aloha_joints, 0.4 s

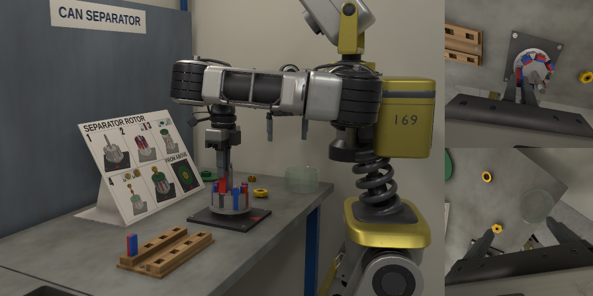R joints 100 120 -90 133 -88 100 -102, 203 -442 1001, 0 0 -100, -90 -44 0, 110. L joints 95 0 -98 95 94 -82 -103, 347 -83 960, 0 0 -100, -29 -96 0, 11. Torso joints 430. Base. Camera 114 1056 1248, 20 -96 -19, -98 -20 0
[1.661, 0.002, -1.705, 1.654, 1.648, -1.430, -1.792, 0.10, 1.753, 2.090, -1.579, 2.328, -1.534, 1.739, -1.781, 1.00, 0.430, 0.000, 0.000, 0.000]

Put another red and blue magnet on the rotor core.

[1.612, -0.004, -1.744, 1.638, 1.599, -1.394, -1.795, 0.00, 1.753, 2.089, -1.579, 2.329, -1.534, 1.739, -1.780, 1.00, 0.430, 0.000, 0.000, 0.000]
